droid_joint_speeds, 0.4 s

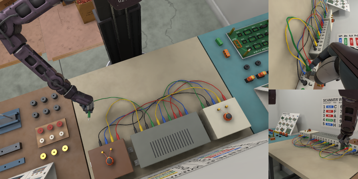R joints -13 83 -32 106 -10 4 21, 392 -354 118, 58 -22 -79, 35 94 0, 1, tips 13 30 105, 14 50 106, 5 37 57, -8 35 50, -18 34 45. Torso joints 792. Base. Camera 696 -214 965, -34 11 -93, 42 91 -5

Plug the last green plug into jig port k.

[0.89, -0.13, -0.54, -0.63, -0.68, 0.88, 0.45, 1.00, 0.000, 0.000, 0.000, 0.000, 0.000, 0.000, 0.000, 0.000, 0.000, 0.000, 0.000, 0.000, 0.000, 0.000, 0.000, 0.000, 0.000, 0.000, 0.000]
